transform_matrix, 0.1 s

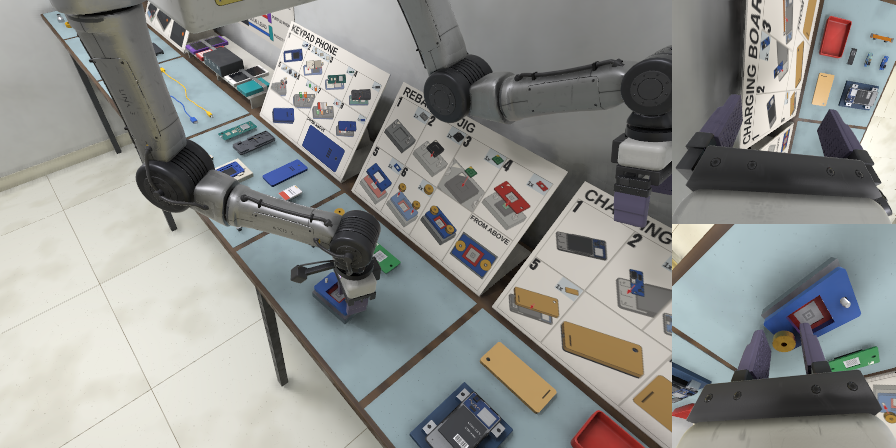R 344 -49 51, 0 0 -100, -94 34 0, 38. L 617 274 329, 38 0 -93, 0 -100 0, 94. Base. Camera 683 -358 747, -54 43 -73, 62 79 0
right matrix: -0.336 -0.942 0.001 0.344 -0.942 0.336 -0.004 -0.049 0.003 -0.002 -1.000 0.051; gripper: 0.038
left matrix: 0.926 -0.001 0.376 0.617 -0.002 -1.000 0.002 0.274 0.376 -0.003 -0.926 0.329; gripper: 0.094
base: 0.000 0.000 0.000

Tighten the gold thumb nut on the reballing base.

right matrix: -0.053 -0.999 0.002 0.344 -0.999 0.053 -0.003 -0.049 0.003 -0.003 -1.000 0.051
left matrix: 0.926 -0.001 0.376 0.617 -0.002 -1.000 0.002 0.273 0.376 -0.002 -0.926 0.329
